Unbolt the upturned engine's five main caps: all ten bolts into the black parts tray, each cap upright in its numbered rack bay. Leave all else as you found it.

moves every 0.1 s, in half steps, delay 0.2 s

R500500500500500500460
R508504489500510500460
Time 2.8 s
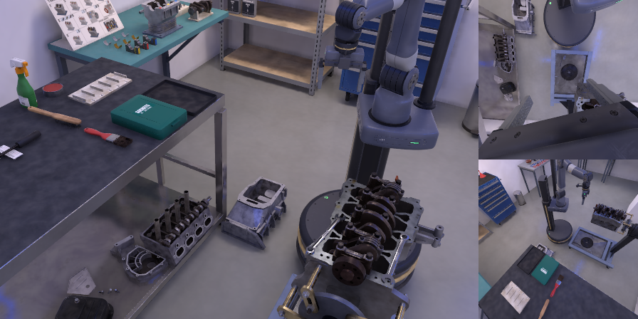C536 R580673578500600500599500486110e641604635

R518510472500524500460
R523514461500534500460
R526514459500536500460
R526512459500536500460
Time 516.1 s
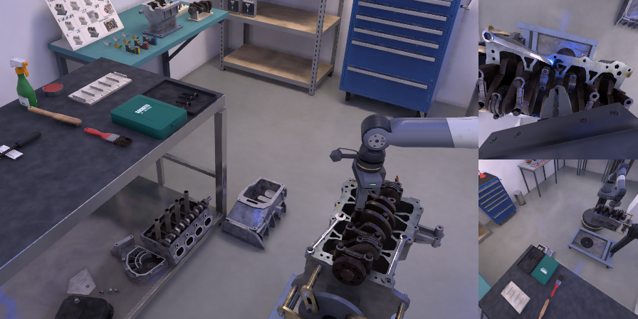C536 R584712486499600500498500600006e666635472

R504516501500464498500
R504516501500432498500
R504516501500404498500
R504516501500390498500
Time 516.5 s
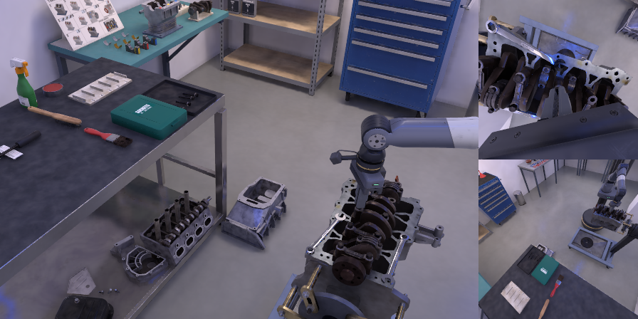C536 R584712486499600500472500596006e666635471

R504516501500388498500
R504516501500388498500
R504516501500388498500
R504516501500388498500
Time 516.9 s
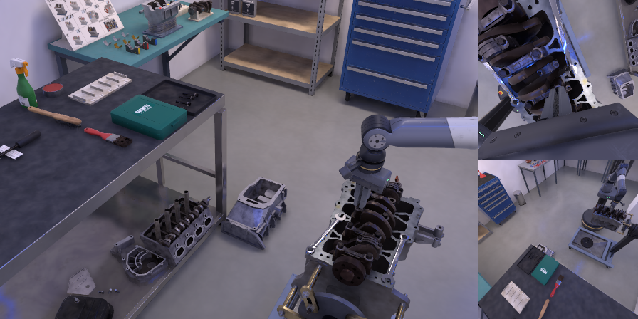C536 R584712486500600500407499537006e666635471

R502516500500386498500
R502516500498388498500
R502516500498388498500
R502516500500388500500
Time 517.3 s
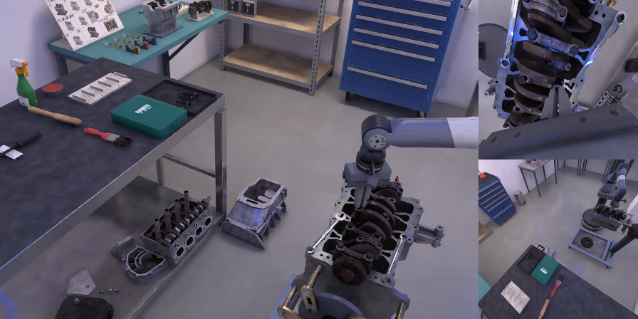C536 R584712486500600500410500457006e666635471

R502516500500388500500
R502516500500390498500
R502516500500388498500
R502516500500388498500
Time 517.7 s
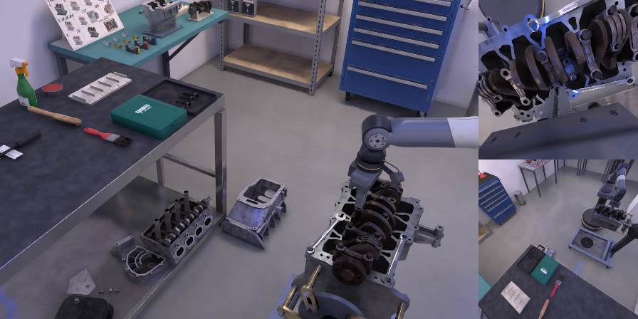C536 R584712486500600500461500408006e666635471

R502516500500388498500
R502516498500388498500
R502516498498388498500
R502516498498388498500
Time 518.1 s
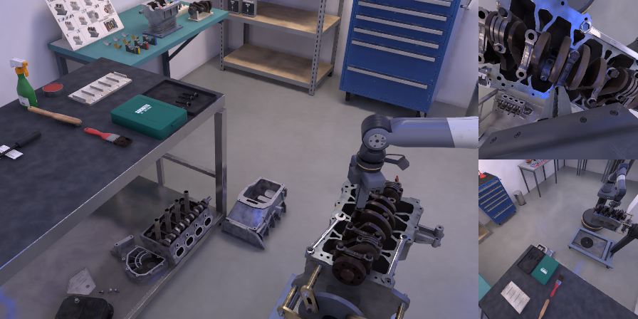C536 R584712486500600501540501408006e666635471

R502516498500388500500
R502516498500388500500
R502516498500388498500
R502516498500388498500
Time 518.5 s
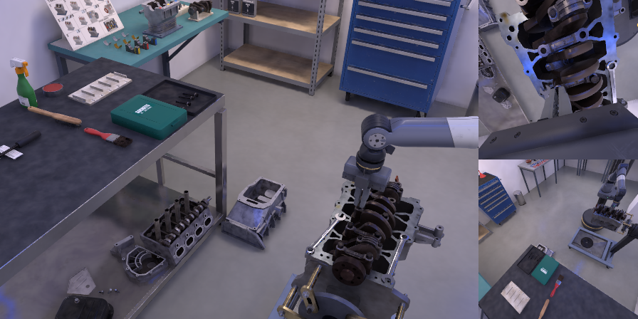C536 R584712486500600500597501477006e666635472

R502516498500388500500
R502516498500388500500
R504516499500386498500
R504516501500388498500
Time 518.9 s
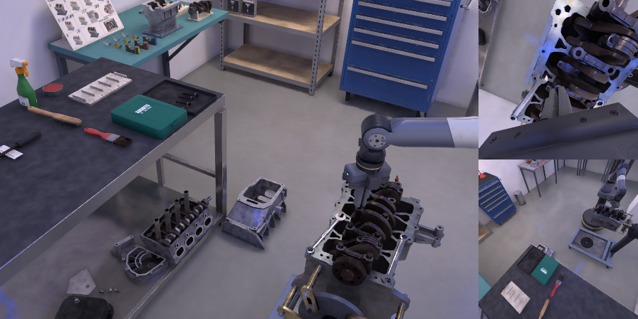C536 R584712486499600500589501546006e666635471

R504514501498396498500
R504516501498434498500
R504516501500474498500
hold
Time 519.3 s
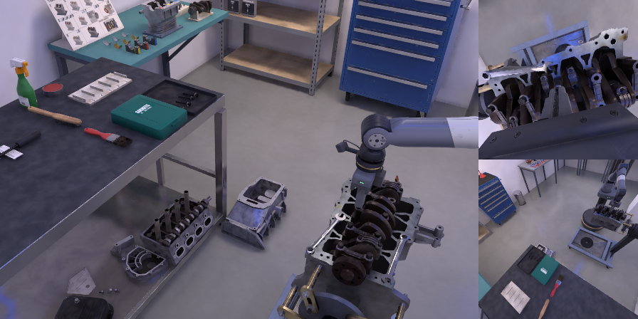C536 R584712486500600500538500592006e666635472

hold
hold
R502504500
R502492500
R502490500500514500500
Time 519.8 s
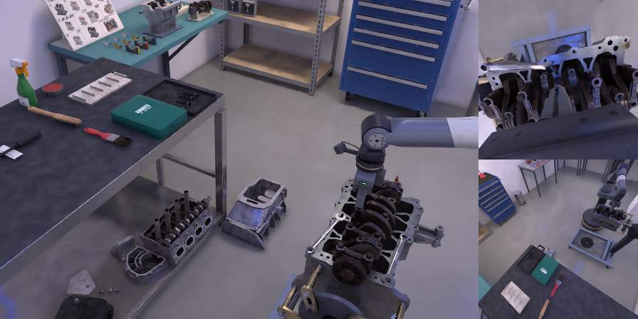C536 R584712486500600500538500593006e665636471

R504494501500534502500
R504498501500566500500
R502498500500594500500
R502498498500606500500
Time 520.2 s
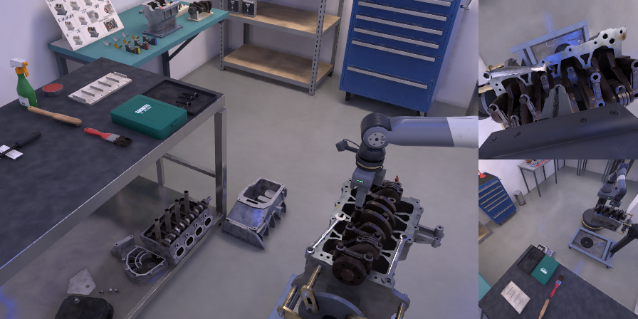C536 R584711486500600500561500579006e666635471

R504498499500608500500
R504498501500610500500
R504500503500608500500
R502500500500610500500
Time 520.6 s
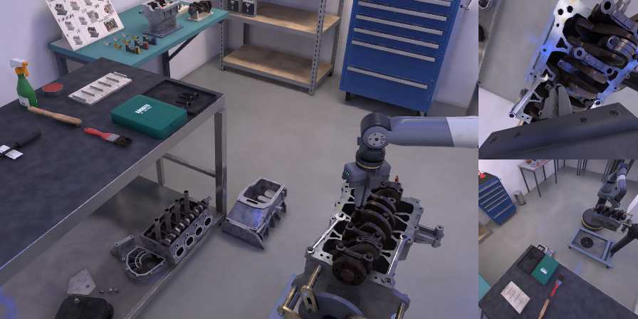C536 R584711486500600500599500511006e666635471

R502500500500610500500
R502498500500610500500
R504498501500612500500
R504498501500610500500
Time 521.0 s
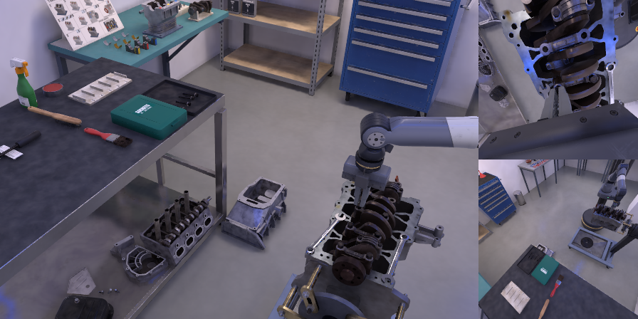C536 R584711486500600500576500435006e666635471

R504498501500610500500
R502498500500610500500
R502498500500610500500
R504498501500608500500
